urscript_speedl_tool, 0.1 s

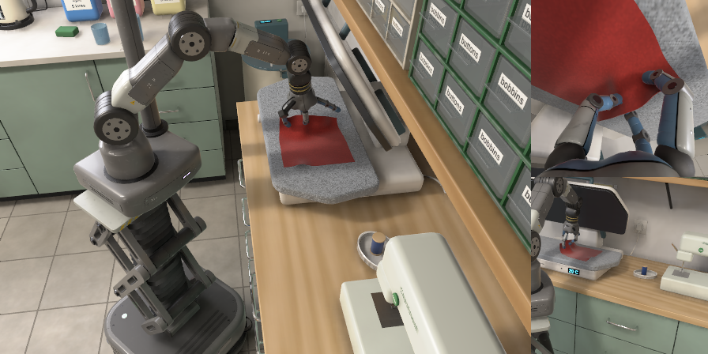R 89 761 1072, 13 97 19, -13 -17 98, 0, tips 0 -4 121, 48 0 123, 0 9 124, -98 0 107. Camera 897, -2 67 74, 100 3 0

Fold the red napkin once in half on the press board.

speedl(in_tool([0.000, 0.000, 0.000, 0.00, 0.00, 0.00]), a=5)
rq_move(255)
set_thumb([0.000, 0.000, 0.000])
set_index([0.000, 0.000, 0.000])
set_middle([0.000, 0.000, 0.000])
set_ring([0.000, 0.000, 0.000])
